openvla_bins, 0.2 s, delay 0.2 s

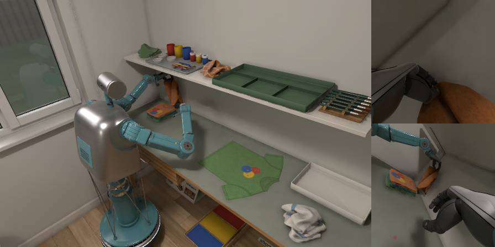R -14 -66 1839, 5 54 84, -8 -84 54, 33, tips 15 23 124, 21 70 125, 4 71 125. L -120 -375 2149, 62 34 70, -51 86 3, 0, tips 21 -43 122, 22 -59 126, 3 -56 125. Base. Camera 1875, -9 -85 -52

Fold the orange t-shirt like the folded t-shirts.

125 126 131 129 126 127 86 128 128 128 128 128 128 128 128 128 128 130 129 128 128 128 0 128 128 128 128 128 128 128 128 128 128 128 128
